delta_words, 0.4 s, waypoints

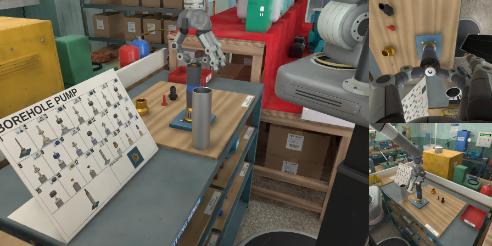R 33 294 1012, 3 100 -2, 87 -3 -49, 26, tips 0 -27 158, 30 94 177, 0 22 160, -30 95 176. Base. Camera 546, 0 47 88, 100 0 0

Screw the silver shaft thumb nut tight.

R right 1 away 2 ccw 40 open 12t500495500i500524487m500507500r500527484 B500500500
